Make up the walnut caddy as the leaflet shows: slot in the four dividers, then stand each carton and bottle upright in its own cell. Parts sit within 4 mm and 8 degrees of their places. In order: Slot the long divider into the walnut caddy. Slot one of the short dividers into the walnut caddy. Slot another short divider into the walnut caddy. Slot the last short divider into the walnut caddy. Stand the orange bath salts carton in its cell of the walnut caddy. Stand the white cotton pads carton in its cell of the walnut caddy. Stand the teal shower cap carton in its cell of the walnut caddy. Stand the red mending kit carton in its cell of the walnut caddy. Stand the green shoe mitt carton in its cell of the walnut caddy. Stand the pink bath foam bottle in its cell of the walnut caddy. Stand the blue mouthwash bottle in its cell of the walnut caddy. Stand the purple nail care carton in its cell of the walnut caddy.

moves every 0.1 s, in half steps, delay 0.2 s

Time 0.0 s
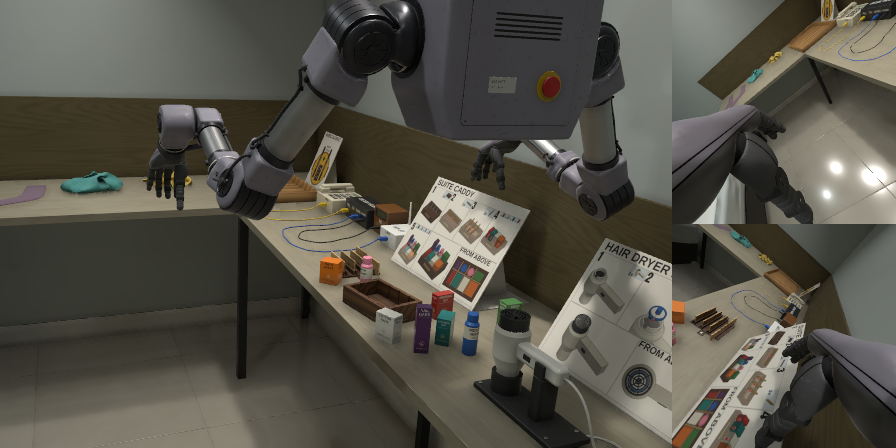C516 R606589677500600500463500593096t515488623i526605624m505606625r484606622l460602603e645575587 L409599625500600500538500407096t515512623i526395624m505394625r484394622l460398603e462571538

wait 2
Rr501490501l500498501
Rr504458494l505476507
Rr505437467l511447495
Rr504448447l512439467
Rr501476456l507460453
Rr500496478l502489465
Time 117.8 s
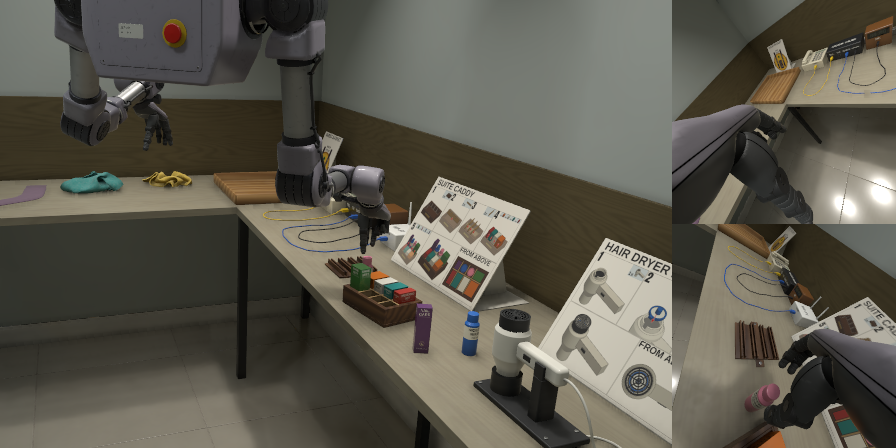C516 R526636670500600500527500596056t515511625i524582625m505582625r489540566l473537559e485574575 L368587742500600500469500405096t515512623i526395624m505394625r484394622l460398603e352559642

hold
hold
R502520499t500503500i500497500m500497500
R503538498500502500500t500505500i500495500m500495500
R503538498m500495500
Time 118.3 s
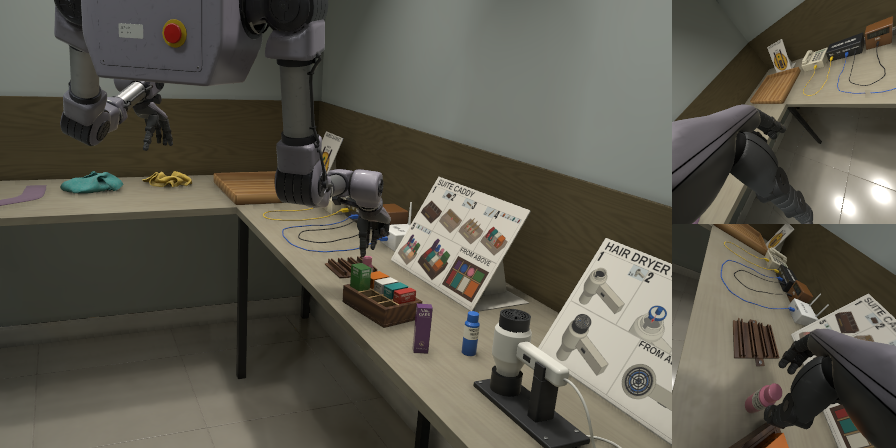C516 R527638670500600500528500596056t515511625i524582625m505582625r489540566l473537559e484574576 L368587742500600500469500405096t515512623i526395624m505394625r484394622l460398603e352559642

R502524499t500504500i500495500m500495500
R502514499t500504500i500495500m500495500
Rt500504500i500495500m500495500
R500500500t500504500i500495500m500495500
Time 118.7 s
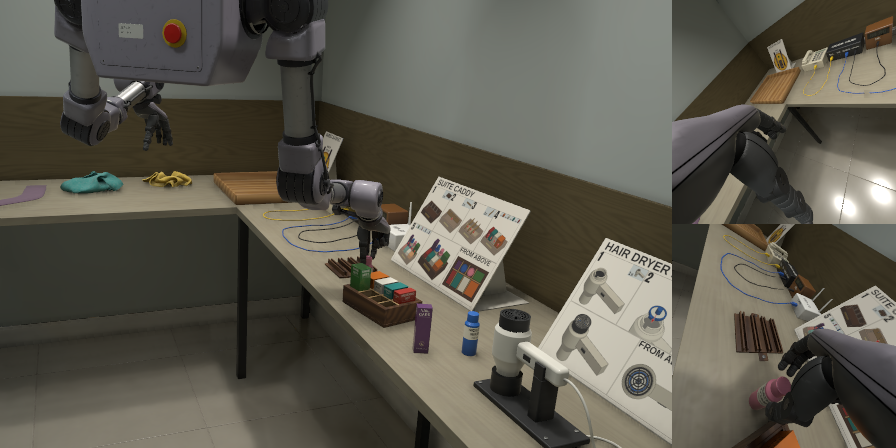C516 R527645670500600500529500596046t515516625i523577625m505576625r489540566l473537559e485574578 L368587742500600500469500405096t515512623i526395624m505394625r484394622l460398603e352559642

Rt500505500i500495500m500495500
Rt500505500i500495500m500495500
Rt500505500i499495500m500495500
Rt500505500i499495500m500495500
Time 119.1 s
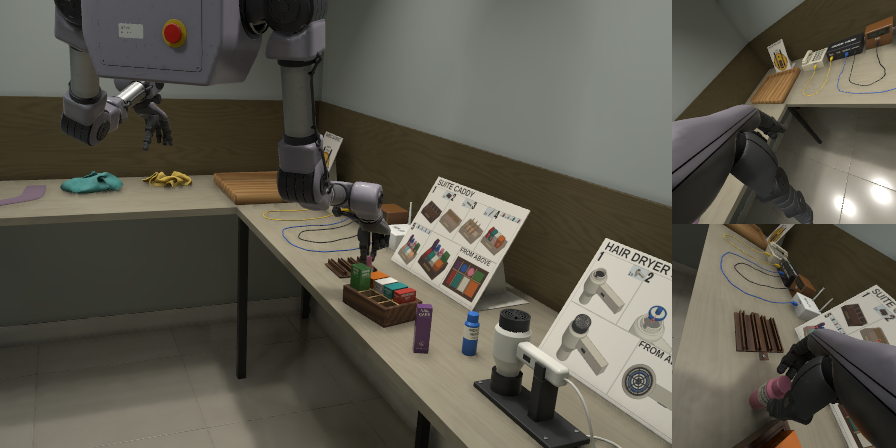C516 R527646670500600500529500596035t515521625i523570625m505570625r489540566l473537559e485574578 L368587742500600500469500405096t515512623i526395624m505394625r484394622l460398603e352559642

Rt500505500i499495500m500495500
Rt500506500i499494500m500495500
Rt500506500i499494500m500495500
Rt500502500i500498500m500499500
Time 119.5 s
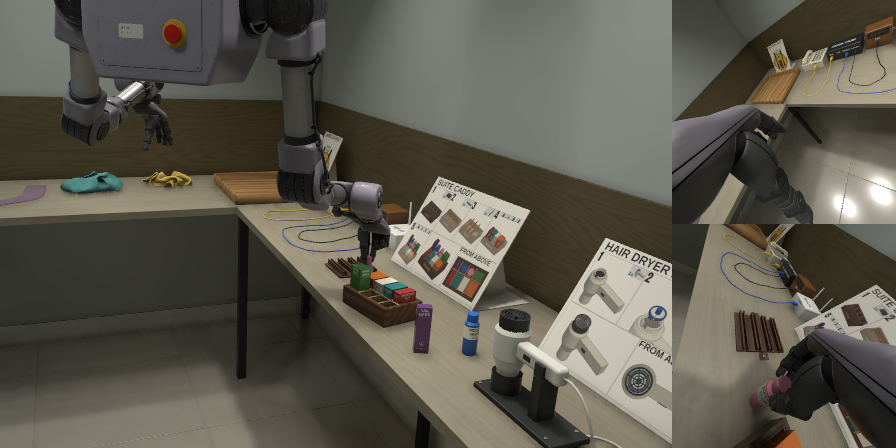C516 R527646670500600500529500596023t515527625i522564626m505564625r489540566l473537559e485574578 L368587742500600500469500405096t515512623i526395624m505394625r484394622l460398603e352559642

Rt501515495i499493497m500494497r500500499l500500499
Rt503528489i499487495m500488494r500500497l500500498
Rt504537483i499482492m500483491l500500497
Rt504535484m500483491r500500497
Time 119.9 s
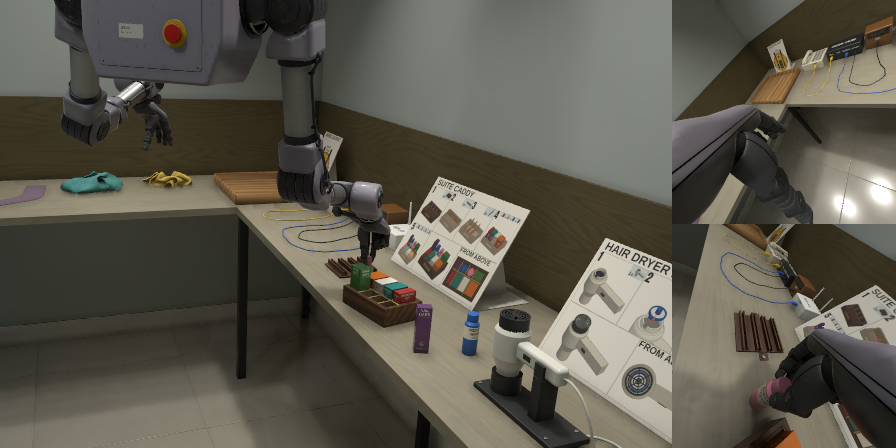C516 R527646670500600500529500596019t515528625i522561626m505562626r489540566l473537559e485574578 L368587742500600500469500405096t515512623i526395624m505394625r484394622l460398603e352559642

Rt504535484i498481492m500481491r500500497l500500498
R500496500t504532487i499483494m500483492l500500498
R500490500t503525491i499486495m500486494r500500497l500500498
R500480500r500501497l500501498
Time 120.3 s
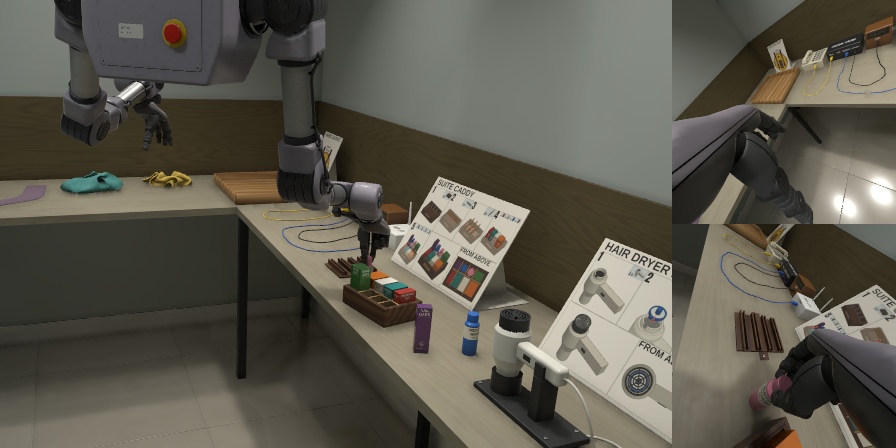C516 R527646670500600500529500596016t515531624i522561625m505562625r489540562l473537556e485574578 L368587742500600500469500405096t515512623i526395624m505394625r484394622l460398603e352559642

R501470502l500501498
R501458502r500501498l500501498
R500454500
R500468500t504529488i499485494m500485493r500501498l500501498
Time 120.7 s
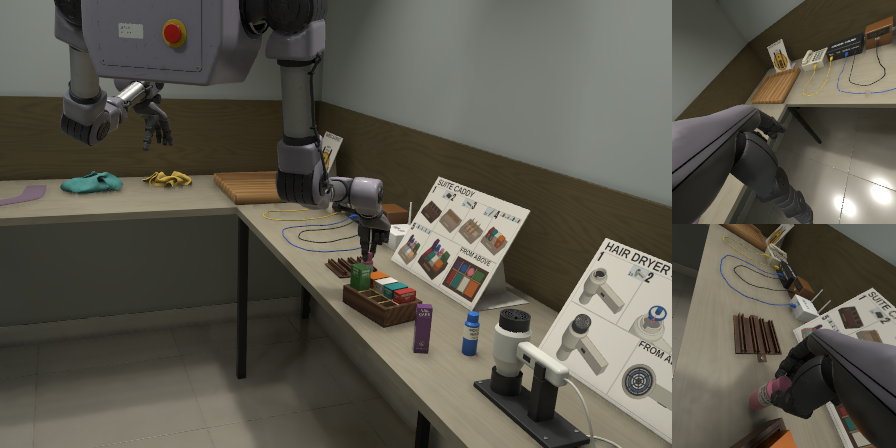C516 R527642670500600500529500596016t515530624i522561625m505562625r488541558l473538553e485574577 L368587742500600500469500405096t515512623i526395624m505394625r484394622l460398603e352559642

Rt504532486i499483493m500483492
Rt505535484i498481493m500481491r500501499l500501499
Rr500501500l500501500
R500496500
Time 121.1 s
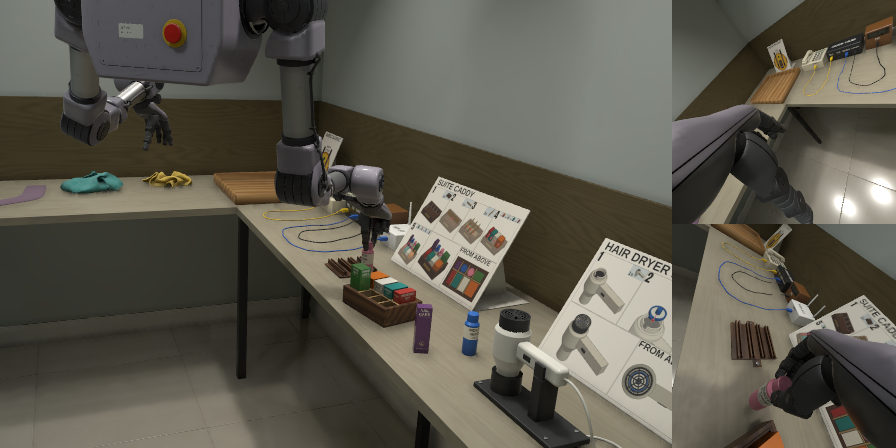C516 R527635670500600500529500596016t515530624i522561625m505562625r488542556l472539551e484574576 L368587742500600500469500405096t515512623i526395624m505394625r484394622l460398603e352559642

R500484500i498481492r500501500
R500466500
R500440500
R501420494498502501500
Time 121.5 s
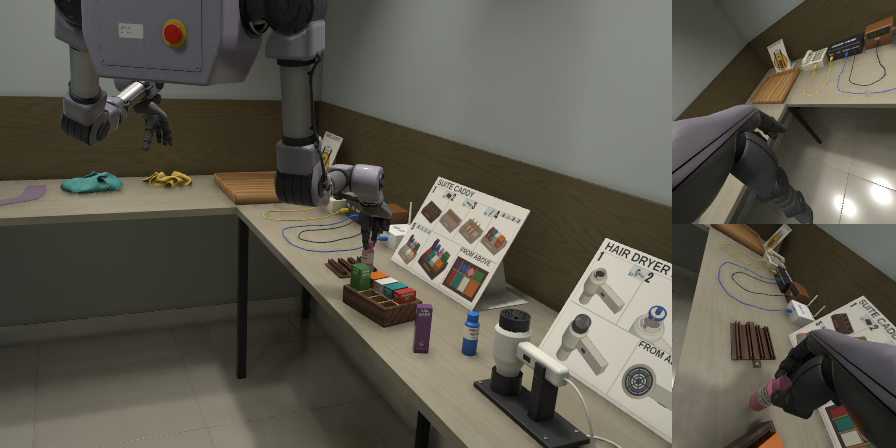C516 R527634670500600500529500596016t515531624i522561626m505562626r488543556l472540551e484574575 L368587742500600500469500405096t515512623i526395624m505394625r484394622l460398603e352559642

R503424475498514504500
R507442448497528507500
R509468414498548511500
R513488390497562514500
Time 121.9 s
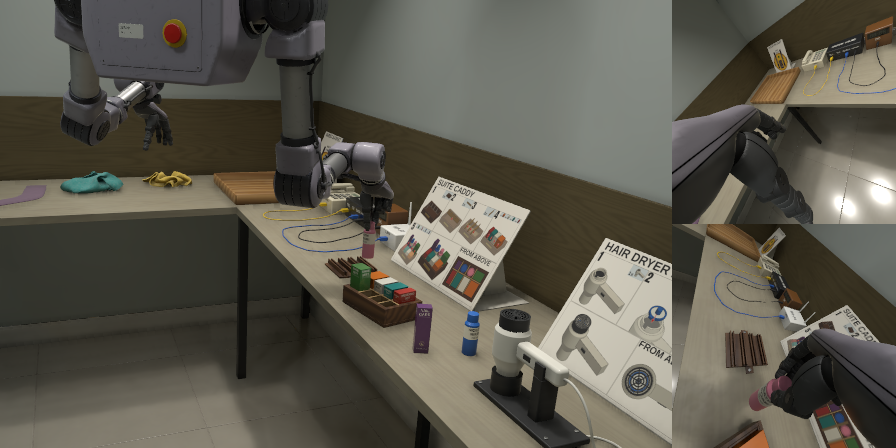C516 R527619668499600500533501594016t515531624i522560625m505562625r488543556l472540551e484575573 L368587743500600500469500405096t515512623i526395624m505394625r484394622l460398603e352559642

R513500383497564514500
R514502392497560514500
R512504421499544510500
R508504452500528507500
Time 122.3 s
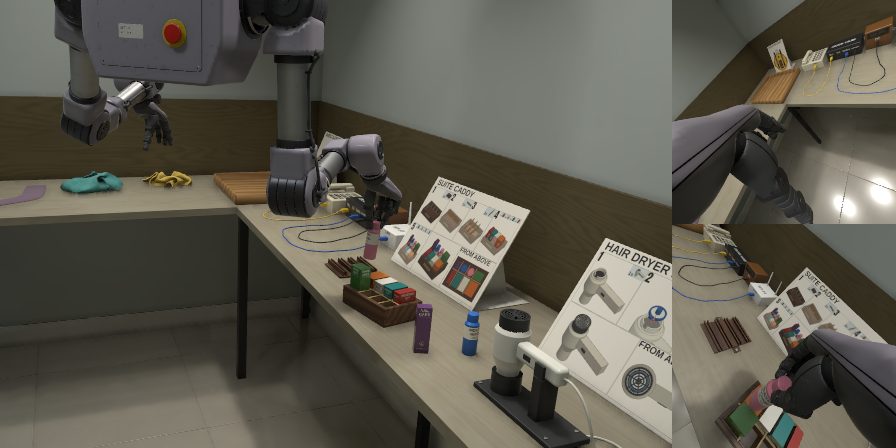C516 R529615646490600500568507573016t515531624i522560625m505562625r488543556l472540551e482575556 L368587742500600500469500405096t515512623i526395624m505394625r484394622l460398603e352559642

R502504477
hold
R500500500
hold
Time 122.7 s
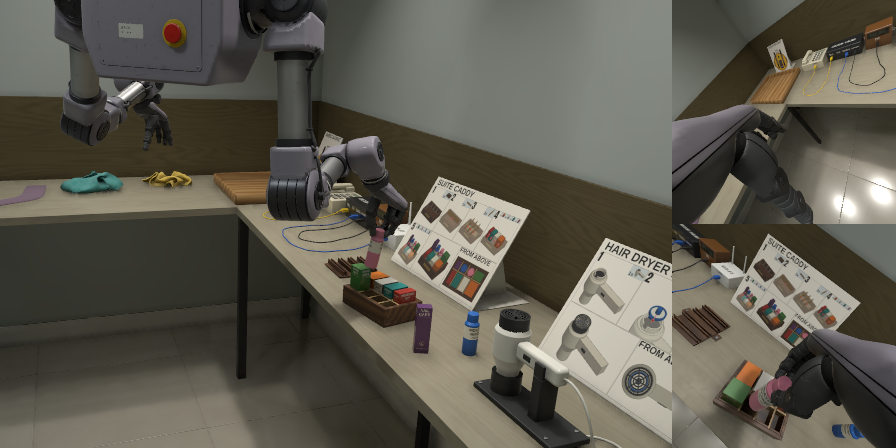C516 R531616634485599503582511556016t515531624i522560625m505562625r488543556l472540551e483574545 L368587742500600500469500405096t515512623i526395624m505394625r484394622l460398603e352559642

hold
hold
R501528502
R503556501502502499500
R500568500
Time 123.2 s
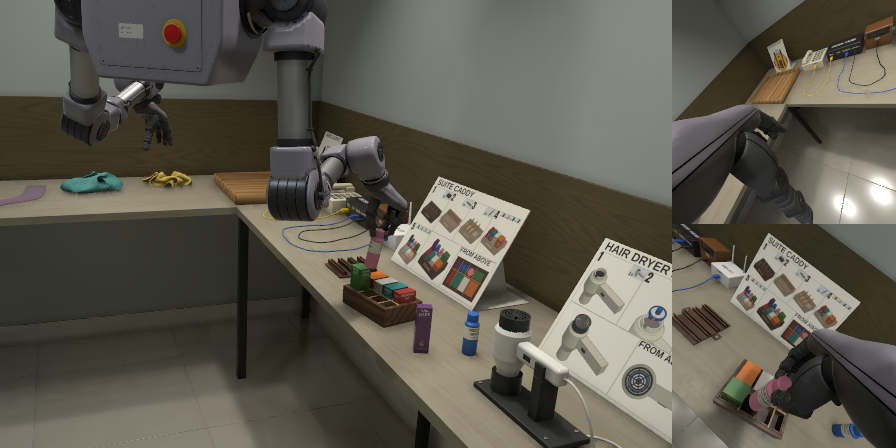C516 R531616634485599503582511556016t515531624i522560625m505562625r488543556l472540551e483574545 L368587742500600500469500405096t515512623i526395624m505394625r484394622l460398603e352559642

R499564498
R500546500
R500526500
R500516500
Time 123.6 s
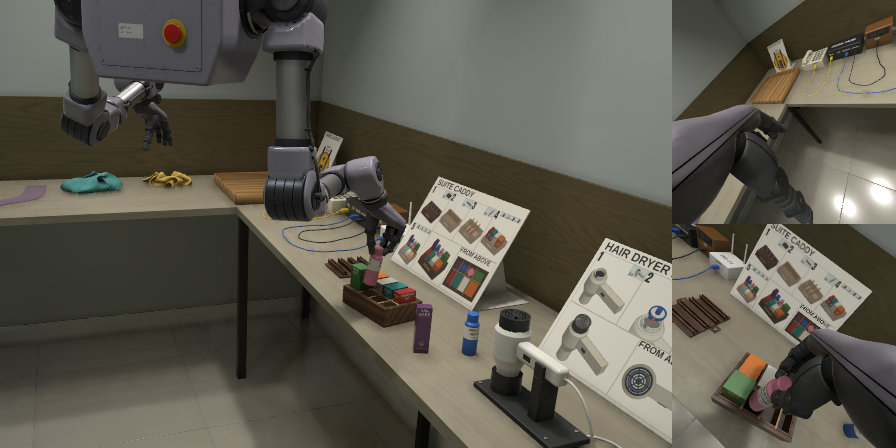C516 R531629634485599503583511555016t515531624i522560625m505562625r488543556l472540551e482574546 L368587742500600500469500405096t515512623i526395624m505394625r484394622l460398603e352559642

R502512499
R506508498
R511506498499500498500
R503510501499500491500
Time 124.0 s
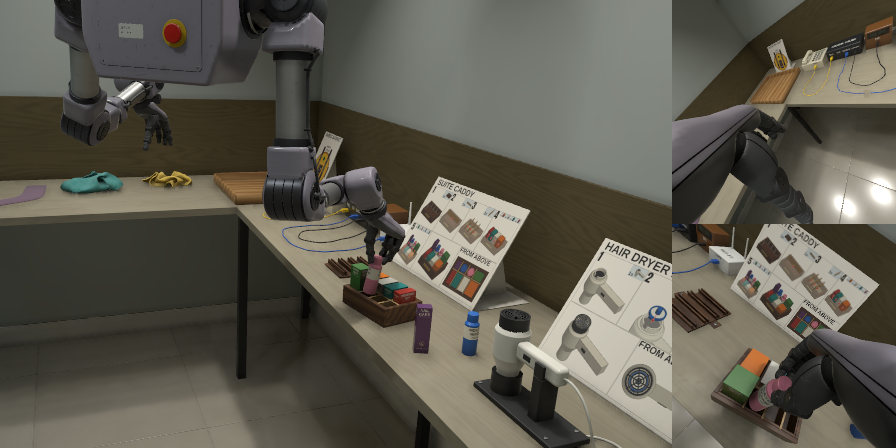C516 R531633634485599504583510555016t515531624i522560625m505562625r488543556l472540551e481574546 L368587742500600500469500405096t515512623i526395624m505394625r484394622l460398603e352559642

R488516503498500485500
R476528503495500482500
R477534505497500481500
R484532505499500487500
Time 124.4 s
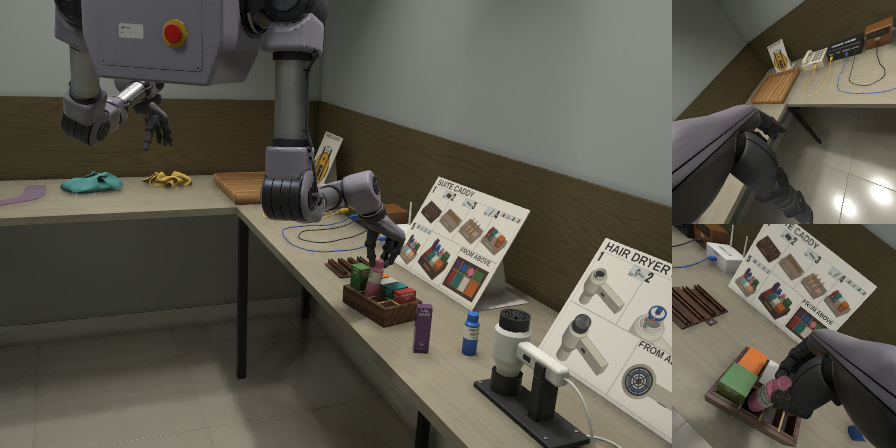C516 R531636634491600502583506555016t515531624i522560625m505562626r488543556l472540551e479574547 L368587742500600500469500405096t515512623i526395624m505394625r484394622l460398603e352559642

R492524503
R498514501
R500508500
hold
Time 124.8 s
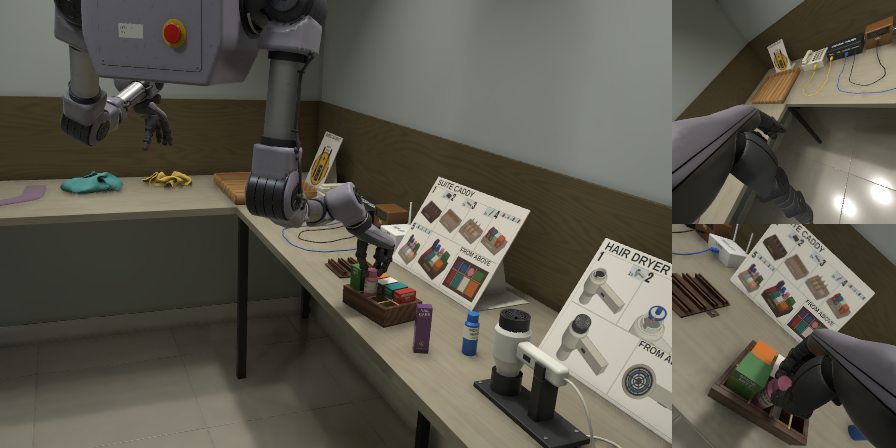C516 R528642635500600501583499555016t515531624i522560625m505562626r488543556l472540551e473575550 L368587742500600500469500405096t515512623i526395624m505394625r484394622l460398603e352559642

hold
Rm500480490
hold
Rt504527490i499486495m500485493
Rt501509498i500495499m500495498
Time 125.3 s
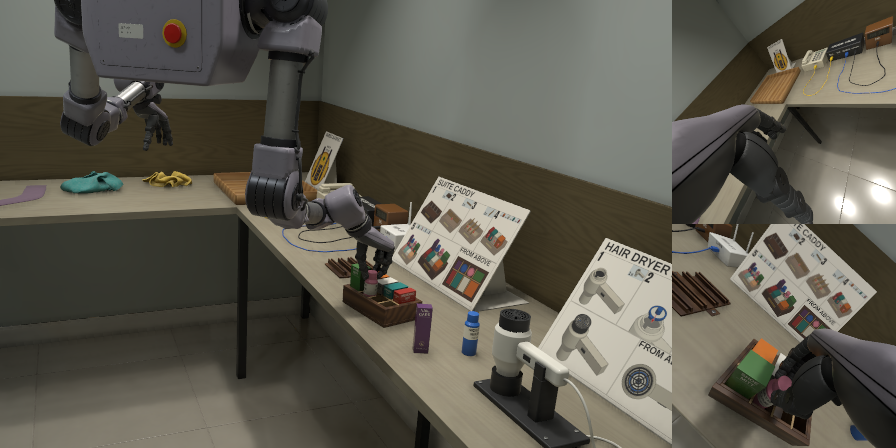C516 R528643635500600501584499555015t515531624i522560625m505562626r488543556l472540551e473575550 L368587742500600500469500405096t515512623i526395624m505394625r484394622l460398603e352559642

Rt499500500i500501500m500501500
Rt499500500
Rt500500499i500501500m500501500
Rm500501500
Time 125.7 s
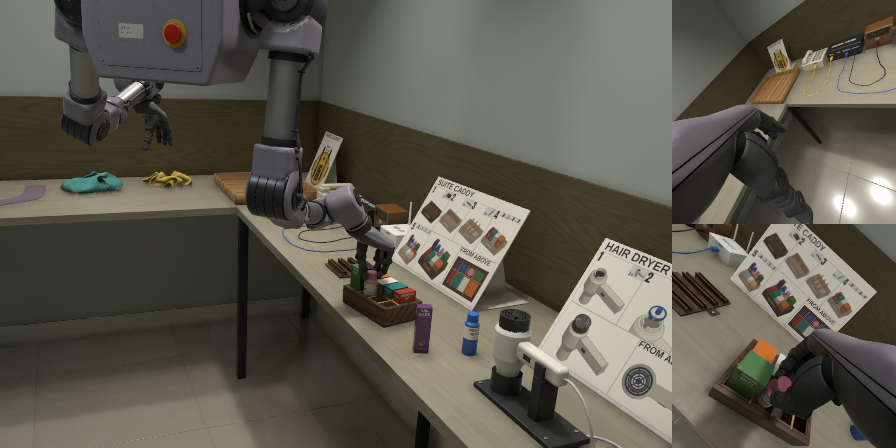C516 R528643635500600501584499555019t515529625i522562626m505563626r488543556l472540551e473575550 L368587742500600500469500405096t515512623i526395624m505394625r484394622l460398603e352559642

Rt501498500i500503500m500503500
Rt500495500i501507499m500506499r500499503l500499502
Rt500491500i501511499m500509499r500499505l501498505
Rt500491500i501511500m500510500r500499505l501498506
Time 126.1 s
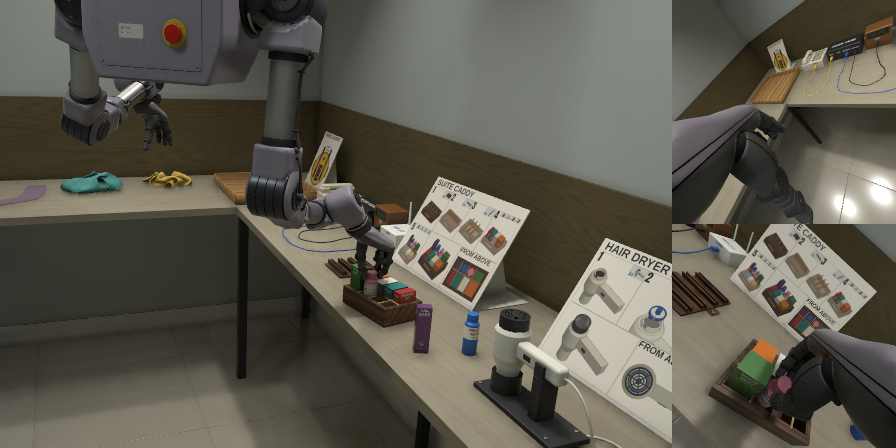C516 R528643635500600501584499555023t515527624i522564626m505566626r488543556l472540551e473575550 L368587742500600500469500405096t515512623i526395624m505394625r484394622l460398603e352559642

Rt500492500i501509500m500508500r500499505l500499505
Rr500499505l500500504
Rr500499504l500500502
Rr500499503
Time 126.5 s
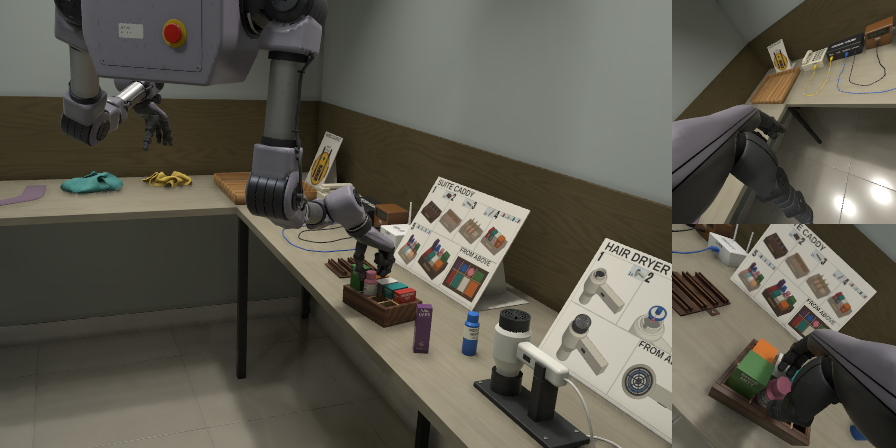C516 R528643635500600501584499555044t515517624i523576625m505577625r489541562l473538558e473575550 L368587742500600500469500405096t515512623i526395624m505394625r484394622l460398603e352559642

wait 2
R500498500
R500496500
R500494500
R500482500
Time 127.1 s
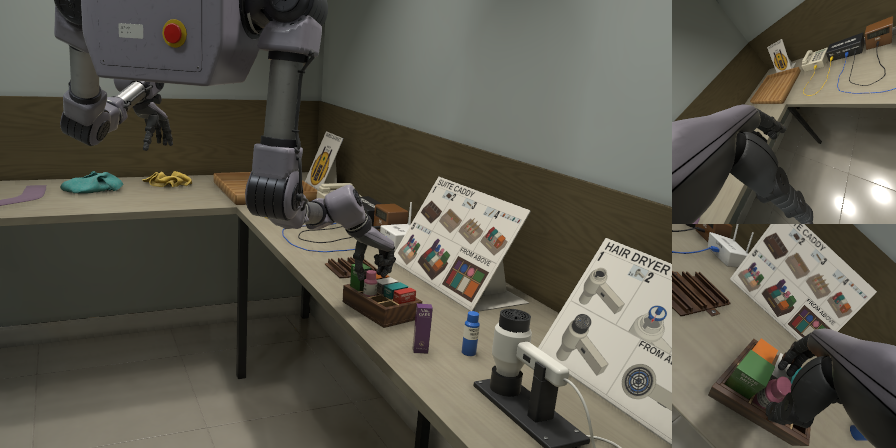C516 R528643635500600501584499555047t515516624i523578625m505578625r489540566l473538559e473575550 L368587742500600500469500405096t515512623i526395624m505394625r484394622l460398603e352559642

R500468500
R501460497
R506460494
R522474479497508499500
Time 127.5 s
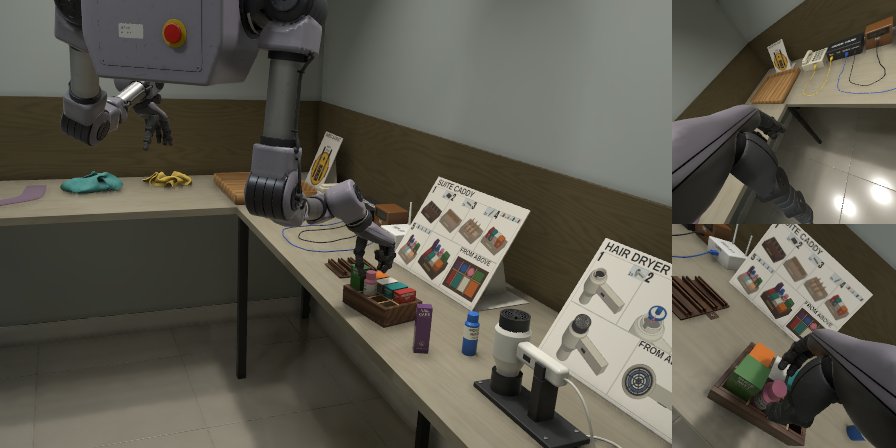C516 R528639635500600501584499555047t515516624i523578625m505578625r489540566l473538559e472575549 L368587742500600500469500405096t515512623i526395624m505394625r484394622l460398603e352559642

R542490462497516499500
R566500437500524500500
R587500416500532500500
R596500406500536500500
